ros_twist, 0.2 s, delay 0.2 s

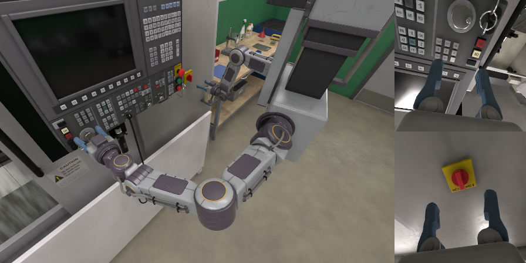R 512 -348 1199, 97 -23 0, 23 97 2, 72. L 555 438 1405, 97 -23 0, 23 97 0, 52. Base. Camera 96 653 1852, 27 -64 -71, -89 -45 6

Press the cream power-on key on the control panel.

right_twist: {linear: {x: 0.000, y: 0.000, z: 0.000}, angular: {x: 0.00, y: 0.00, z: 0.00}}
right_gripper: {position: 0.072}
left_twist: {linear: {x: 0.002, y: 0.025, z: -0.003}, angular: {x: 0.00, y: 0.00, z: 0.00}}
left_gripper: {position: 0.052}
cmd_vel: {linear: {x: 0.000, y: 0.000}, angular: {z: 0.00}}
